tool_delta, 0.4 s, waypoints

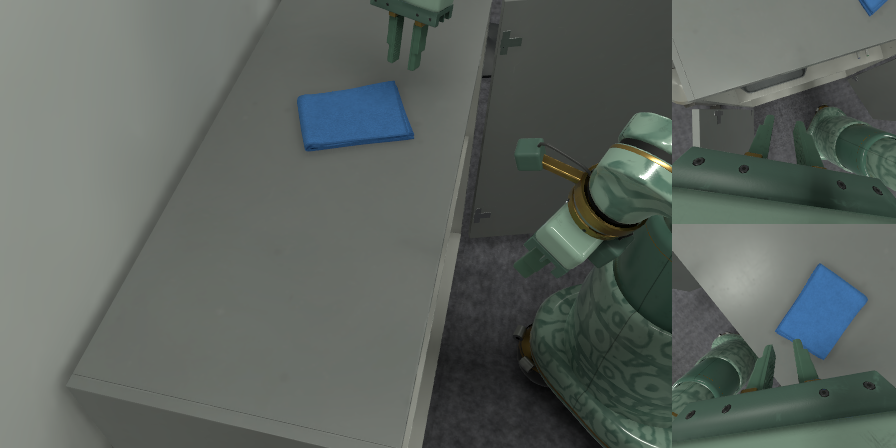R 69 615 851, -11 98 -14, -80 0 60, 26. L 189 601 455, -27 93 27, 71 0 71, 28. Camera 1613, -4 76 65, 100 6 0

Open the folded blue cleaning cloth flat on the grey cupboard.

R490499560 L477500556
